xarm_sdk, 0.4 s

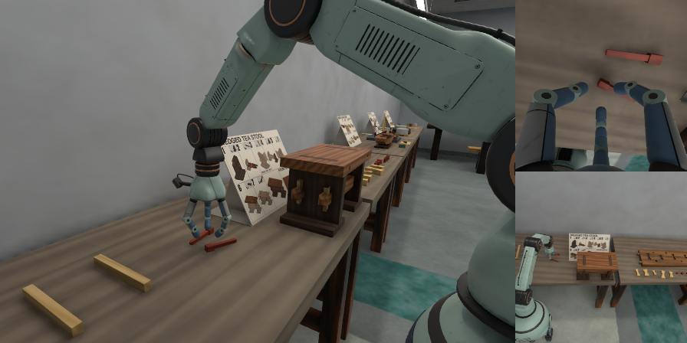R 555 -121 62, 0 0 -100, -33 -95 0, 44, tips 0 -31 147, 26 15 146, -25 15 147. Base. Camera 90 404 399, 51 -83 -25, -85 -53 4
arm.set_servo_cartesian([555.4, -121.0, 62.2, -179.9, 0.2, -19.1])
arm.set_gripper_position(261)
arm.move_thumb(0.0, -30.5, 146.6)
arm.move_index(25.8, 14.9, 146.3)
arm.move_middle(-25.3, 14.5, 146.6)
base.move(0.0, 0.0, 0.0)

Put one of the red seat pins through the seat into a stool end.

arm.set_servo_cartesian([556.4, -123.2, 61.4, -179.9, 0.1, -19.0])
arm.set_gripper_position(262)
arm.move_thumb(0.0, -30.9, 146.5)
arm.move_index(25.6, 14.8, 146.4)
arm.move_middle(-25.5, 14.8, 146.6)
base.move(0.1, -0.1, 0.0)
